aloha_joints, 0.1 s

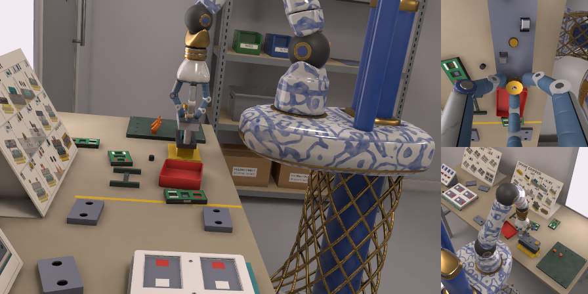R joints 40 18 40 137 -24 31 -124, 364 -16 123, -1 -1 -100, -81 59 0, 30, tips 0 -23 147, 20 11 147, -20 11 146. Torso joints 577. Base. Camera 570 1261 426, -22 -93 -29, -97 20 12
[0.691, 0.322, 0.701, 2.394, -0.418, 0.542, -2.165, 0.21, 0.000, -0.023, 0.147, 0.020, 0.011, 0.147, -0.020, 0.011, 0.146, 0.577, 0.000, 0.000, 0.000]

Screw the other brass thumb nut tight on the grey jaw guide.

[0.790, 0.353, 0.815, 2.396, -0.508, 0.559, -2.558, 0.21, 0.000, -0.023, 0.147, 0.019, 0.011, 0.147, -0.019, 0.011, 0.146, 0.577, 0.000, 0.000, 0.000]
